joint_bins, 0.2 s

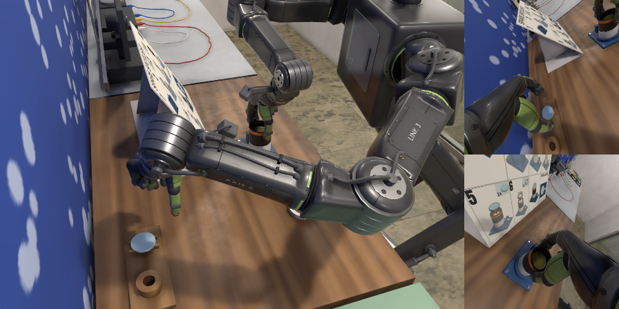R joints 94 -6 -100 103 -89 116 -2, 332 22 87, 0 0 -100, 34 -94 0, 52, tips 15 13 125, 24 79 126, 6 80 125, -10 43 56, -22 42 51. L joints 74 53 -56 72 102 -83 -50, 549 317 153, 0 0 -100, -41 91 0, 66, tips 15 -6 124, 24 -87 126, 7 -88 125, -10 -40 66, -21 -39 59. Torso joints 360. Base. Camera 464 843 658, -6 -78 -62, -100 8 0

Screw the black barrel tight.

131 126 128 116 145 127 148 97 128 128 128 128 128 128 128 128 128 128 128 128 128 128 128 130 128 128 128 128 127 129 176 128 128 128 128 128 128 128 128 128 128 128 128 128 128 128 125 128 128 128
